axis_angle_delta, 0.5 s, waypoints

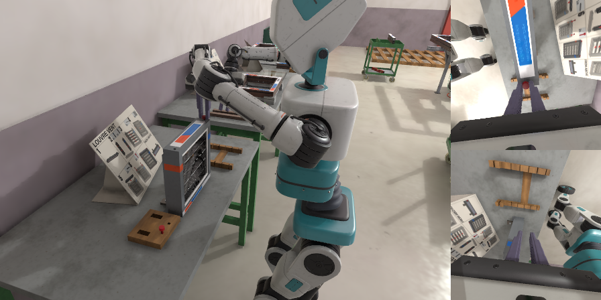R 440 -293 282, 1 48 -88, -100 1 0, 20. L 475 -132 303, 3 -15 -99, 100 0 3, 18. Base. Camera 47 966 772, 26 -84 -47, -95 -30 2

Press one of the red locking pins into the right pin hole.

right position: 0.1 0.0 0.0; rotation: 0.38 0.92 0.11 0.1
left position: 0.1 0.0 -1.0; rotation: 0.55 0.17 -0.82 0.1; gripper: 0.0
base: 0.0 0.0 0.0
